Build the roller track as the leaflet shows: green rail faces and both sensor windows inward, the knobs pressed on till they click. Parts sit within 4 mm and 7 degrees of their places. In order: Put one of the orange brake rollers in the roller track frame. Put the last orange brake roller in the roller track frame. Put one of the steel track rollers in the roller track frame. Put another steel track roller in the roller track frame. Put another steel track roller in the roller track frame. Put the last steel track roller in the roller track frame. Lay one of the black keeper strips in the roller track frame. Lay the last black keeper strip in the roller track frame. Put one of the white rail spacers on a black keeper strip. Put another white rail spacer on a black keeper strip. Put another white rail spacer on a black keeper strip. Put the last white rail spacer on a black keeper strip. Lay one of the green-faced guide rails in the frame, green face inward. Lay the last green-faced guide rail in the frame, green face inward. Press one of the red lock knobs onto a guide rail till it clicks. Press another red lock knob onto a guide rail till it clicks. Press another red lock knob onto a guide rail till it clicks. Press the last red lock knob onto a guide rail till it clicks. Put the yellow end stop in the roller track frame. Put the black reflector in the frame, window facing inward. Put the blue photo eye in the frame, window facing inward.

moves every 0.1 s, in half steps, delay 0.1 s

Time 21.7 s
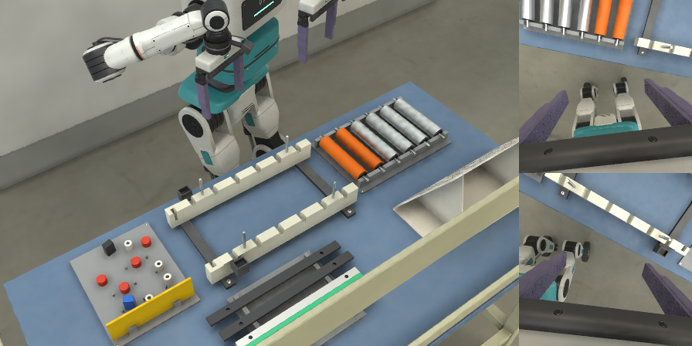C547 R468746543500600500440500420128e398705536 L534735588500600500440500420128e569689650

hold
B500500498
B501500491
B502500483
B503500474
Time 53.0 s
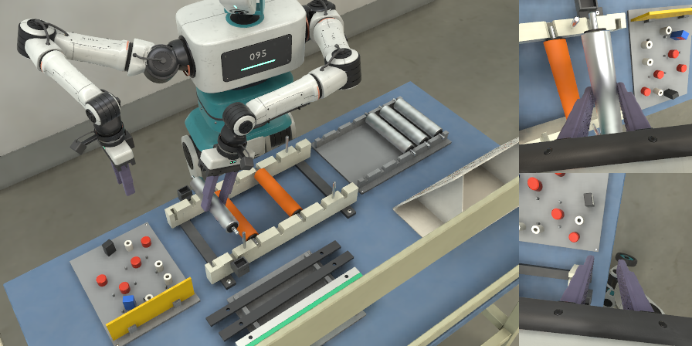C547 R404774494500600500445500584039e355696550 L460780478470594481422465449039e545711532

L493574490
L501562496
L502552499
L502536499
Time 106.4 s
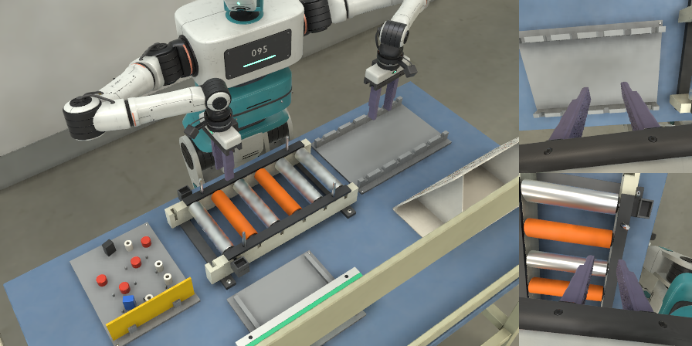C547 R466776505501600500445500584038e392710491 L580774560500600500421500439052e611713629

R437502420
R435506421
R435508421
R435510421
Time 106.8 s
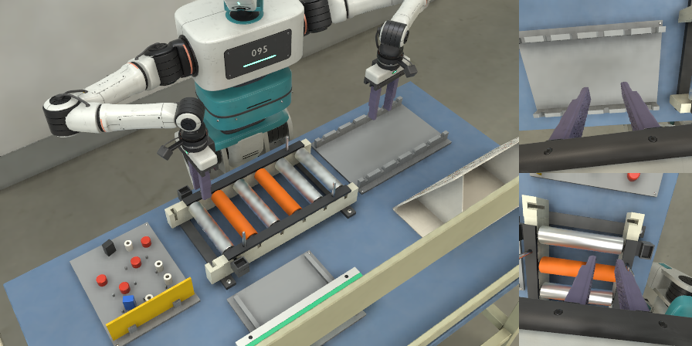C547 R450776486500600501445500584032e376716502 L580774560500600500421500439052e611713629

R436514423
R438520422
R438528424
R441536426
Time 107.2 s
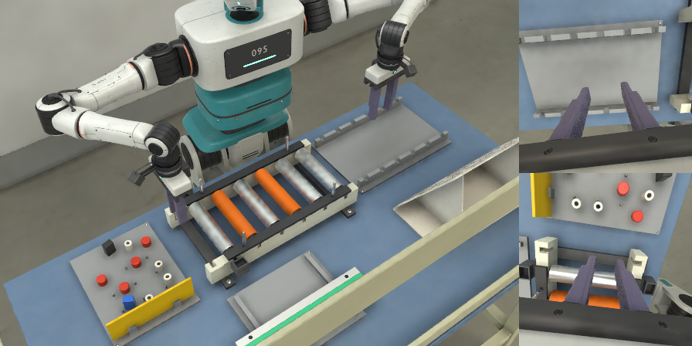C547 R438779471500600501445500584032e372719506 L580774560500600500421500439052e611713629

R447546434
R457560446
R470560463e501504502
R486548481e503500497
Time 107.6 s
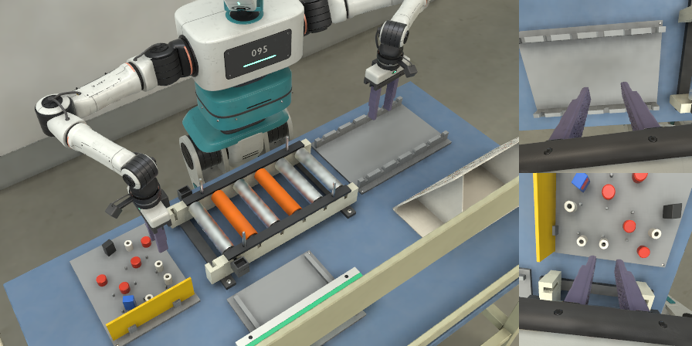C547 R426791456500600501445499584032e371722507 L580774560500600500421500439052e611712629

R498530492
R499514498
hold
hold
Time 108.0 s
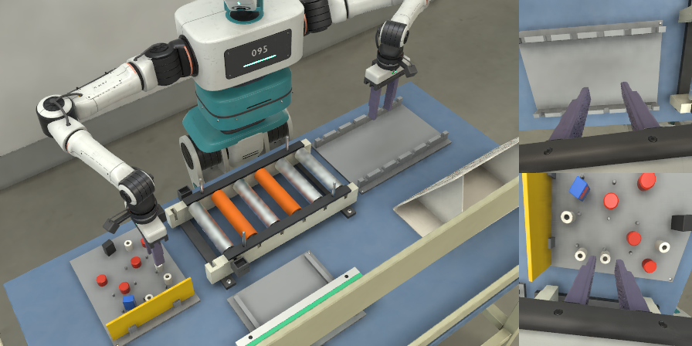C547 R425796454500600500445500584032e371722506 L580774560500600500421500439052e611712629

hold
R502520501
R502540501
R501544502
R500540500
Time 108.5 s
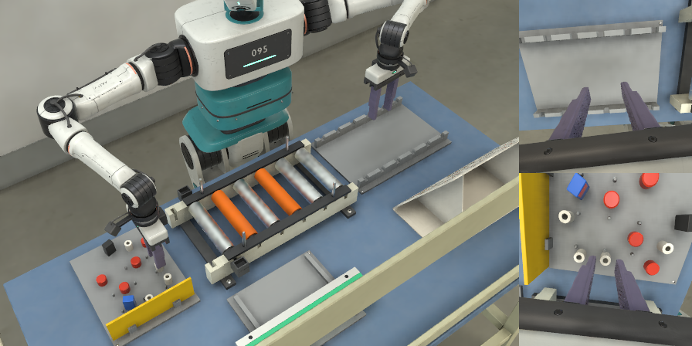C547 R425802454500600500445500584032e372723506 L580774560500600500421500439052e611712629

R500530500
R500520500
hold
R500502500
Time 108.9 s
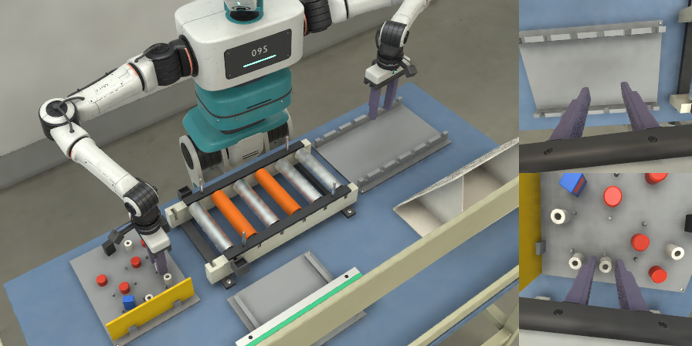C547 R425808454500600500445500584032e372724505 L580774560500600500421500439052e611712629

hold
R500500500500502500478
hold
hold
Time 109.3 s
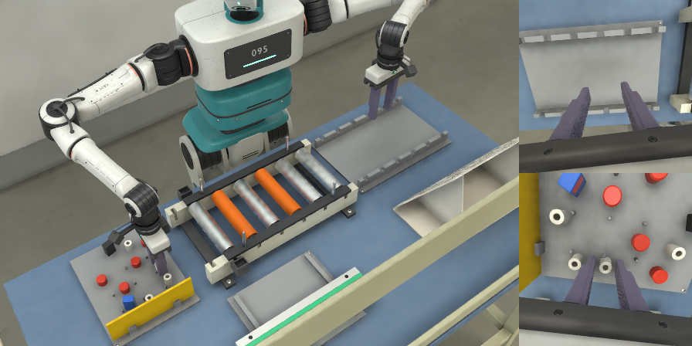C547 R425808454500600500446500584032e372724505 L580774560500600500421500439052e611712629

hold
hold
hold
R500488500
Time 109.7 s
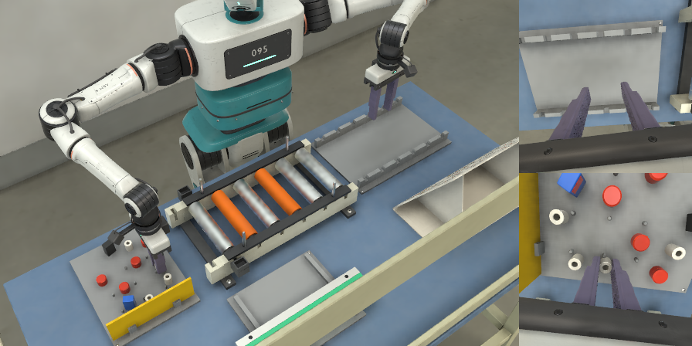C547 R425808454500600500446500584019e372724505 L580774560500600500421500439052e611712629

R500468500
R500450500
R500438500
R500438500
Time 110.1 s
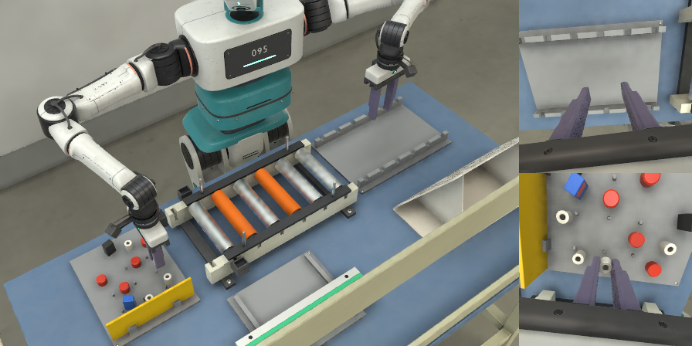C547 R425798454500600499446500584019e371722506 L580774560500600500421500439052e611712629

R500450500
R500470500
R500488500
R500498500
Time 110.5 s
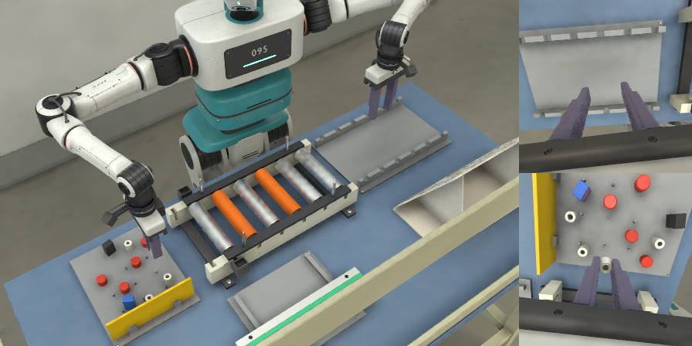C547 R425790454500600500446500584019e371721507 L580774560500600500421500439052e611712629

hold
hold
R523496522
R547490547
R562484563
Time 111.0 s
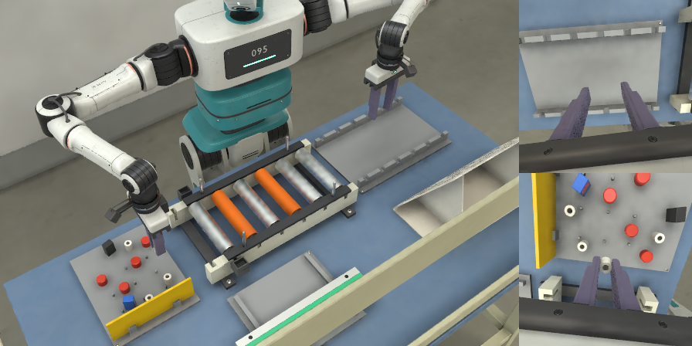C547 R430789459499600499446500584019e371721506 L580774560500600500421500439052e611712629

R568482570e513486488
R571484573
R571484573
R571484573
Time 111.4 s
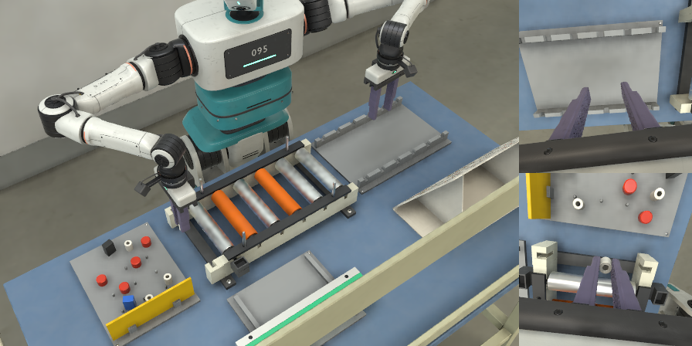C547 R445785475499600499446500584019e375719502 L580774560500600500421500439052e611712629

R571484573
R571484573e544476466
R571484573
R571482573501500498500
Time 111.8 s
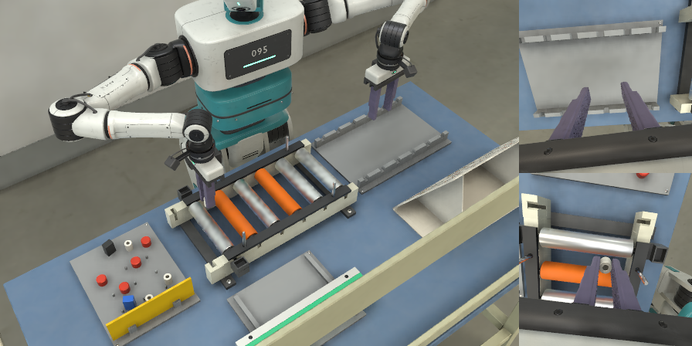C547 R461782491499600499446500584019e386714494 L580774560500600500421500439052e611713629

R571482573
R571484573
R573484572
R573484572e599466475
